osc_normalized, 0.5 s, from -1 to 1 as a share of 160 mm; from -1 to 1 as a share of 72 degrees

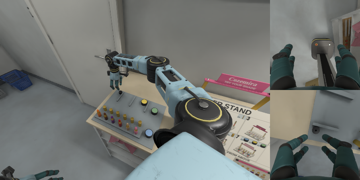R 576 -427 75, 0 0 -100, -48 88 0, 36, tips 19 -26 131, 19 26 131, -19 27 131, -19 -27 131. L 383 150 62, 0 0 -100, 0 -100 0, 112, tips 19 66 131, 19 -66 131, -19 -66 131, -19 66 131. Base. Head -50 45. Camera 106 -64 606, 45 -55 -70, -77 -64 0

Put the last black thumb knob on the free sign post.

[-0.007, -0.003, -0.271, 0.000, 0.000, 0.000, 0.35, 0.000, 0.000, 0.000, 0.000, 0.000, 0.000, 0.000, 0.000, 0.000, 0.000, 0.000, 0.000, 0.000, 0.000, 0.000, 0.000, 0.000, 0.000, -1.00, 0.000, 0.000, 0.000, 0.000, 0.000, 0.000, 0.000, 0.000, 0.000, 0.000, 0.000, 0.000, 0.000, 0.000, 0.000, 0.000, 0.000]
